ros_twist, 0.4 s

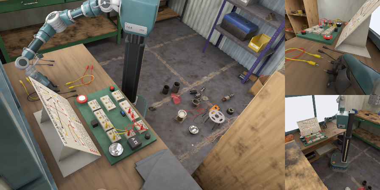R 406 -396 783, -38 36 -85, 69 73 1, 9, tips 17 30 106, 18 63 108, 6 44 75, -10 40 66, -22 39 59. Base. Camera 1211 182 1791, -67 -3 -74, -19 97 14

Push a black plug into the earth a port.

twist: {linear: {x: 0.003, y: -0.001, z: -0.006}, angular: {x: 0.00, y: 0.00, z: 0.00}}
gripper: {position: 0.009}
thumb: {thumb_x: 0.000, thumb_y: 0.000, thumb_z: 0.000}
index: {index_x: 0.000, index_y: -0.003, index_z: 0.001}
middle: {middle_x: 0.000, middle_y: 0.000, middle_z: 0.000}
ring: {ring_x: 0.000, ring_y: 0.000, ring_z: 0.000}
little: {little_x: 0.000, little_y: 0.000, little_z: 0.000}
cmd_vel: {linear: {x: 0.000, y: 0.000}, angular: {z: 0.000}}
